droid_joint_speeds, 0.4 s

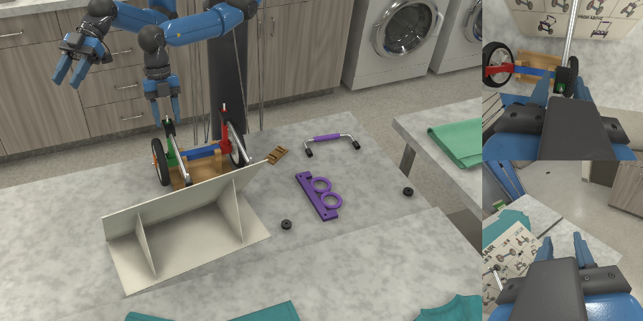R joints 29 -3 127 4 -59 -3, 527 -445 412, 82 -38 -43, -42 -91 0, 40. L joints -53 36 61 -20 -89 66, 496 -213 247, 35 9 -93, 24 -97 -1, 44. Torso joints 842. Base. Camera 1556 -111 1062, -73 7 -68, 10 100 0

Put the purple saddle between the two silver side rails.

[0.00, 0.00, 0.00, -0.01, 0.00, 0.00, 0.57, 0.07, -0.05, 0.31, 0.07, -0.26, -0.15, 0.53, 0.000, 0.000, 0.000, 0.000]
